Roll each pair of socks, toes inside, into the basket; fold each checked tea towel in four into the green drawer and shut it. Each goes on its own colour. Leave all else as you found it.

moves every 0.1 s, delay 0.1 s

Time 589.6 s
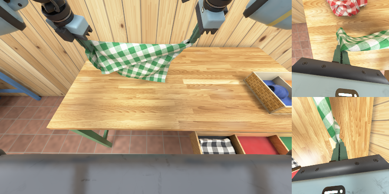C555 R550548356499592538498462592002e607523288 L443555350505594535595506469003e386522280 E500555

R502483480504500500500 L503477480505500500500e491489488
R502483479504500500500 L501477480504500500500e492488487
R503483478503500500500 L501478480504500499500
R503483478503500500500 L500479480504500499500
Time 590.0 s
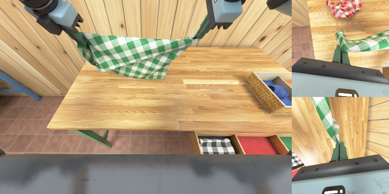C555 R551540347499590544498456590002e612520284 L444544342506591542595508470003e382517274 E500555

R502481479503500500500e510489489 L500478480505500499500
R503482479503500500500 L499480479505500499500
R503481479503500500500 L500480478505500499500
R503480478503500500500 L500480478504500499500
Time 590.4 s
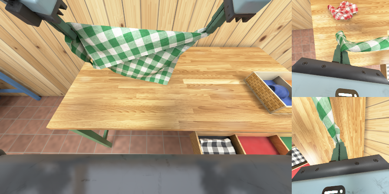C555 R552532337499588548498452588002e616516280 L444535333507587549595509470003e378514269 E500555

R503480478503500500500 L502478479504500500500
R503480478504500500500 L502476480505500500500
R503481477504500500500 L502476479505500499500
R502481477503500500500 L501477478505500499500
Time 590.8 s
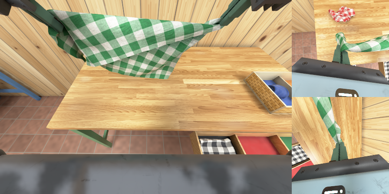C555 R554524328499585553498447585002e619512276 L444525324508583555595510471003e376511265 E500555

R501482478503500500500 L501479479504500499500
R501484480503500500500 L501480481504500499500
R501491487502500500500 L501488489
L501496496
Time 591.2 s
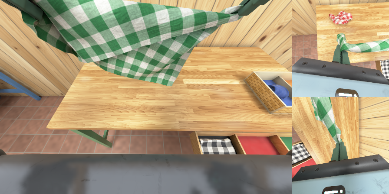C555 R554516318499582557498443582002e620509272 L445516314509579561595511472003e375508261 E500555

hold
hold
hold
hold
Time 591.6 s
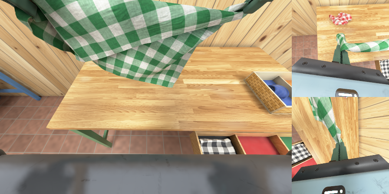C555 R554515317499582557498443582002e621508272 L445515313509579561595511472003e375507260 E500555

hold
hold
hold
hold
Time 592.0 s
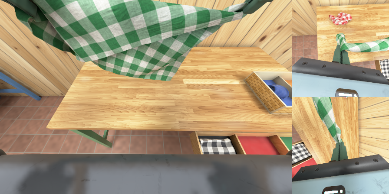C555 R554515317499582557498443582002e621508272 L445515313509579561595511472003e375507261 E500555

hold
hold
hold
hold
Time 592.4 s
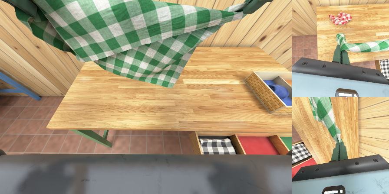C555 R554515317499582557498443582002e621508272 L445515313509579561595511472003e375507261 E500555

hold
hold
hold
hold
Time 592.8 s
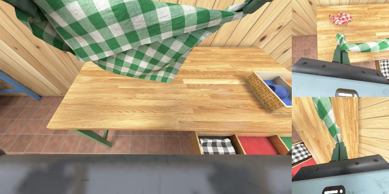C555 R554515317499582557498443582002e621508272 L445515313509579561595511472003e375507261 E500555

hold
hold
hold
hold
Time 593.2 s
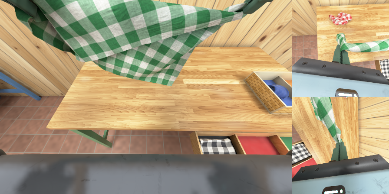C555 R554515317499582557498443582002e621508272 L445515313509579561595511472003e375507261 E500555

hold
hold
hold
hold
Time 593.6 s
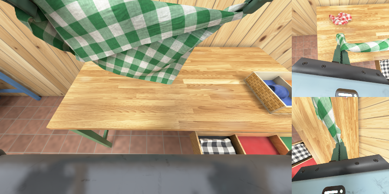C555 R554515317499582557498443582002e621508272 L445515313509579561595511472003e375507261 E500555

hold
hold
hold
hold
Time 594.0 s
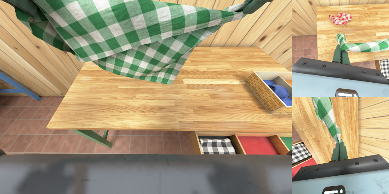C555 R554515317499582557498443582002e621508272 L445515313509579561595511472003e375507261 E500555

hold
hold
hold
hold
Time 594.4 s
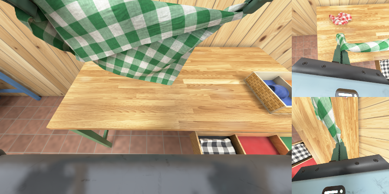C555 R554515317499582557498443582002e621508272 L445515313509579561595511472003e375507261 E500555

hold
hold
hold
R500510501498500500500 L499510502496500501500e500500500
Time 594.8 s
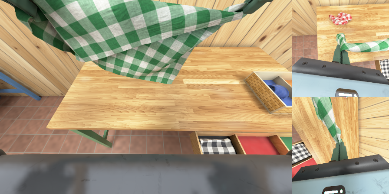C555 R554515317499582557498443582002e621508272 L445515313509579561595511472003e375507261 E500555

R500521503496500500500 L499520504492500502500
R501526505495500500500 L500524505490500502500
R502526505495500500500e504509501 L500524505489501501500
R502525505495500500500e504509501 L499523505489501501500
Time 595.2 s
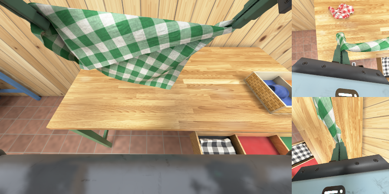C555 R555524318499585552498448585002e621512273 L445523315507586551595509470003e375508262 E500555

R501524506495500500500e502510502 L499523506490500502500
R501522509495500500500 L500521510
R500519512496500500500 L501517515498500500500
R499515515497500500500 L501515517
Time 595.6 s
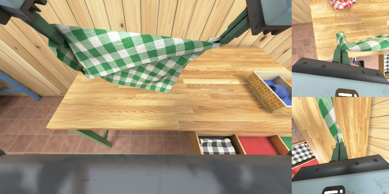C555 R555534322499589546498454589002e622516274 L445532319506591541595508469003e377511266 E500555

R499515518497500500500 L500516517
R500514519497500500500 L499514518
R500513518497500500500 L498513520499500500500
R499512519497500500500 L499513521498500501500
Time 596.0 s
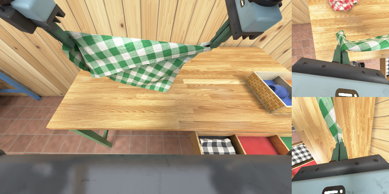C555 R555540329499591541498459591002e621519277 L445539327506591540595507469003e378514269 E500555

R499512521497500500500 L499513520498500501500
R500513521497500500500 L500513520497500500500e508501509
R501512520497500500500 L501513520497500500500
R501512520496500499500 L500512520497500500500
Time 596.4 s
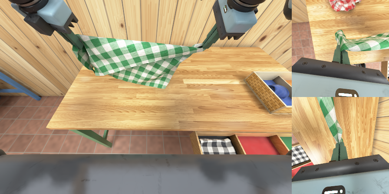C555 R555546338499593537498463593002e617522281 L445545336506593536595506469003e381516273 E500555

R500512520496500499500 L498513520497500501500
R500513519497500500500 L498515519497500501500
R500514518498500500500 L500516518498500500500
R500515518499500500500 L500517517499500500500
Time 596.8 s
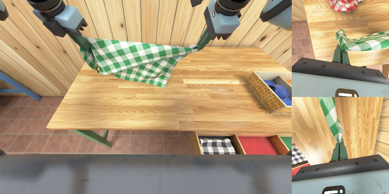C555 R555551347499595531498469595002e613524284 L444551344505595531595506468003e385518278 E500555

R499515518499500500500 L500518516499500500500
R499515518 L499519515
R499514517 L499519515
R499514516499500500500 L500519515499500500500
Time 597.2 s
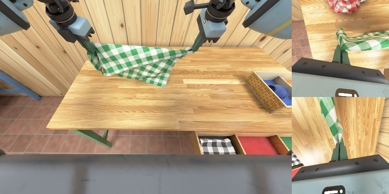C555 R554558355499595530498470595002e609527288 L444559351505595530595505468003e388522281 E500555

R498514516 L500519515
R498514516 L499521515
R500514515 L499522514500500501500
R501514515499500500500 L500521514
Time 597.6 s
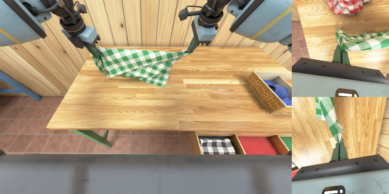C555 R554564362499596529498471596002e605530290 L444568358505596528595505468003e390526284 E500555

R501515516 L501520515500500500500
R501515517501500500500 L501520515e508506506
R501515517502500500500 L500520515502500499500
R500514516503500500500 L500519515503500500500
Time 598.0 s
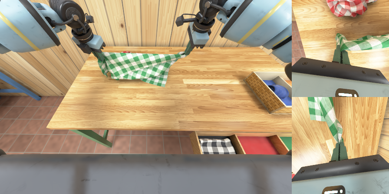C555 R554571369499596529498471596002e601533293 L444577364504596528595505468003e394530288 E500555

R498516515503500500500 L499520514503500500500
R499515515503500500500 L499519514503500499500
R499515514503500500500 L499521513503500499500
R500515513503500500500 L499520513503500500500
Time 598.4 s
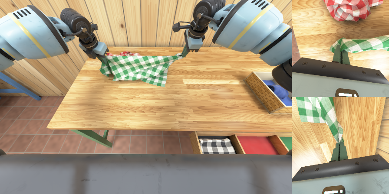C555 R554578376499594533498467594002e598536295 L444586371505595532595506468003e396534290 E500555

R501515513503500500500 L498520513503500500500
R500515513503500500500 L499519514503500499500
R499514512503500500500 L501519513503500499500
R500508508 L502511508
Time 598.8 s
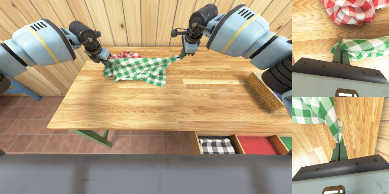C555 R554584381499593537498463593002e595539296 L443595376506593536595506469003e399539291 E500555

L500504503
L500499500
hold
hold
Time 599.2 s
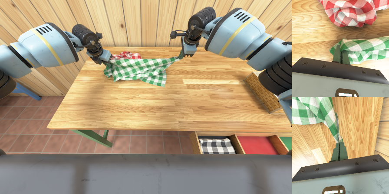C555 R554586383499592538498462592002e594541296 L444597378506593537595507469003e400541292 E500555

R501502500 L503508497
R501503499 L507516493500499500509
R501503500 L506515493
L502508497500500500514
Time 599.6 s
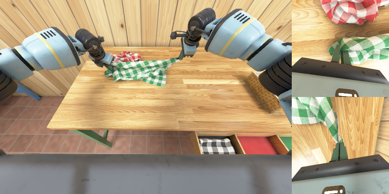C555 R554586382499593538498462592002e594541296 L446601376505593537595507470012e400542292 E500555

R500501500 L501503499500500500500
L500501499500500500509
R501500500 L501496498
R502500501 L501491496
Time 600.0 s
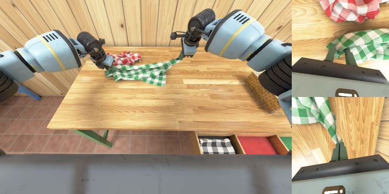C555 R554587383499593538498462593002e595541296 L446602375505593537595507469030e400543292 E500555

R504501501 L505484493499500500500
R505502501 L508479489498500500500
R508503501 L513476487498500501500
R510503501 L516475487498500501500e504483502
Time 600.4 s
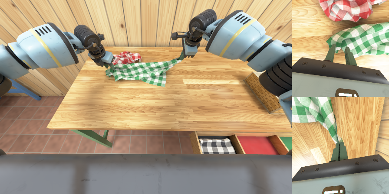C555 R556587383499593538497462593002e595541296 L448595372505593536595506470030e398540291 E500555

R510503501 L522480487497499500500
R510502501 L526486488496498500500
R510503501 L532493488496498500500
R511503502 L536497488496498499500
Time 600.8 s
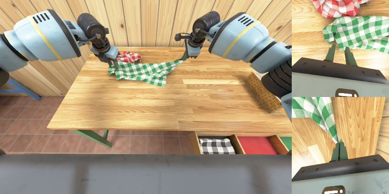C555 R560589384499593538498462592002e597542295 L458587366504595532596506471030e402535293 E500555

R512503502 L537499489496498499500
R512502501 L536499490497498499500
R511503501 L537500489497498500500
R511503501 L537500488496498500500
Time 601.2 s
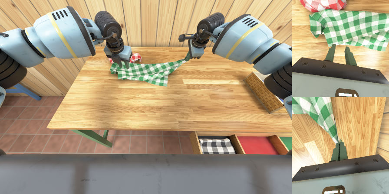C555 R565590384499593538498462593002e599543294 L474587361505596527596503474030e411534297 E500555

R511503501 L537499489496498499500
R511503501 L537500490497498499500
R509503500 L537503489497499500500e529498505
R507503500 L537507489496499500500
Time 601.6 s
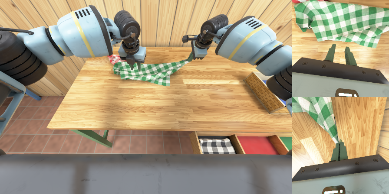C555 R570591385499593538498462593002e601543293 L491587356504597522597501477030e424534300 E500555

R505502499 L535511491496499500500
R503500500 L533515494496500500500
R502500500 L533517495496500501500
L533516495496500501500
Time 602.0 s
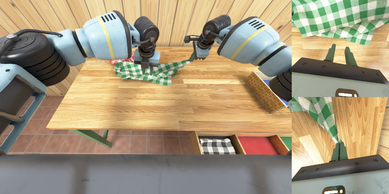C555 R572591384499593538498462592002e602544293 L506591353504599516597500477030e438535301 E500555

R501500500 L534516496496500501500
R501500500 L534518496496500501503
R502500500 L533519496497500501500
R502499500 L530518496497500501495
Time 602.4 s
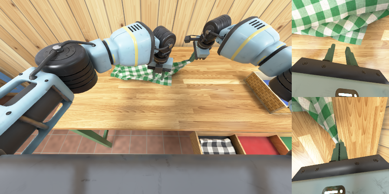C555 R572591384499593538498462593002e602543293 L521599351502600509597500477033e456540300 E500555

L519511497
hold
hold
hold
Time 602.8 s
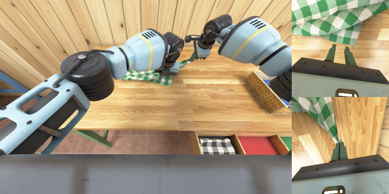C555 R573591384499593538498462592002e603543293 L527603350501600507597501477028e468543296 E500555

hold
hold
hold
hold
R498500501 L499500500 B500500499
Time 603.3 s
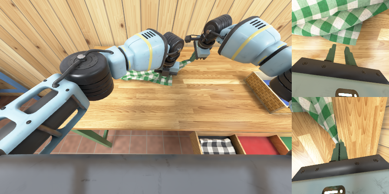C555 R573591384499593538498462592002e603543292 L527603350501600507597500477028e468543296 E500555

R494500501 L495500499500499500500 B501500496
R489500501500499500500 L491500498500498500500 B503500492
R484500502500497500500 L487500498500498500500 B505500488
R479501502499496500500 L483501498499497500500 B506500484
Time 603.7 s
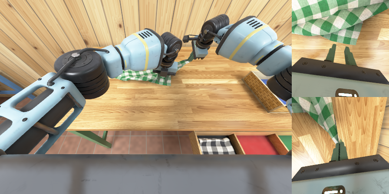C555 R569591385499592538496462592002e601543294 L524603349501600508598500479028e464543297 E500555

R476501502500496500500e487496506 L480501497499496500500 B506499482
R474500501500496500500 L479500495500496500500 B507499480
R474499501500496500500 L479499494500496500500 B507499479
R474500501500496500500 L480500495500496500500 B507500480
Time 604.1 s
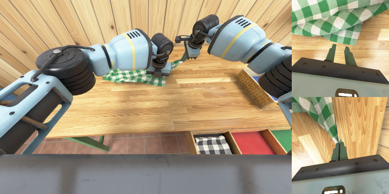C555 R559591386496593537491462592002e595543296 L516603348501600508599500485028e453542300 E500555

R476500500500497500500 L481500495500496500500 B506500482
R479499499500497500500 L483500495500497500500 B506500484
R483499500500497500500 L487500496499498500500 B505500486
R489500500 L491500497499498500500 B503500490
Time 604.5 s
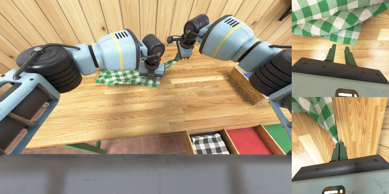C555 R549591386495593537486462592002e589543298 L508603346501600508599500490028e443542301 E500555

R493501500 L495500498 B501499495
R497500499
hold
hold
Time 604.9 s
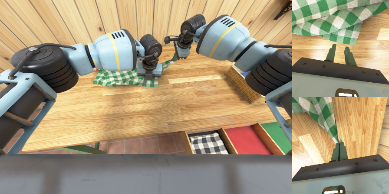C555 R546591386494593537485462591002e588543298 L506603345500600507600500491028e440542302 E500555

hold
R500500500 L509502504498499500500
L519504508497497500500
L522507509496496500500
L519509509496496500500
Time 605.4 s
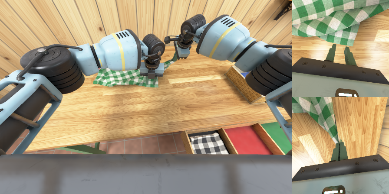C555 R546591386494593537485462591002e588543298 L510604347500600504600500493028e447543301 E500555

L515511508
L511512506499499500500
L505509503
hold
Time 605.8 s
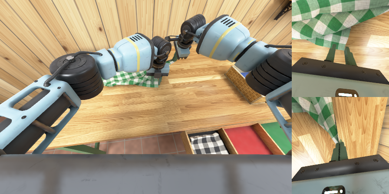C555 R546591386494593537485462591002e588543298 L517608350500600500600500497028e460546299 E500555

L500500501
hold
hold
hold
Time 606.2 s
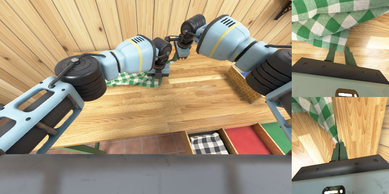C555 R546591386494593537485462591002e588543298 L517609350500600500600500497028e461547298 E500555

hold
L501501500
L503502500
L503503500
L502503500
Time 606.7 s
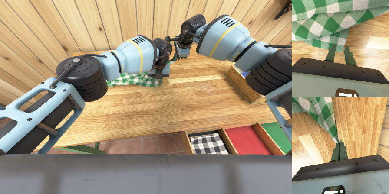C555 R546591386494593537485462591002e588543298 L518610350500600500600500497028e462547298 E500555

L500503500
L500503500
L500503500500500500497
L500503500
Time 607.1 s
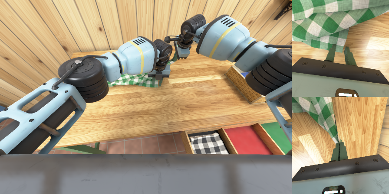C555 R546591386494593537485462591002e588543298 L518611350500600500600500497028e463548298 E500555

L500503500500500500495
hold
L501503500500500500496
hold
